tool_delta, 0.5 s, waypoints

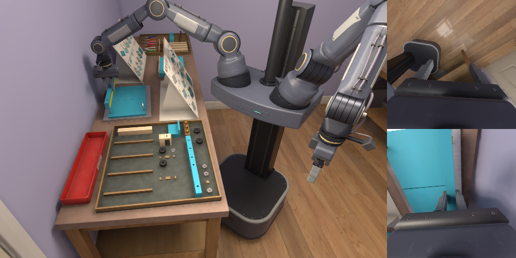R -424 620 1114, 0 100 0, -99 0 -15, 19. L 382 572 525, -1 100 1, -60 0 -80, 90. Base. Camera 713, 0 62 78, 100 0 0

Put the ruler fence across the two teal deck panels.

R500500512500500500492 L500500500500500500500 B500500500
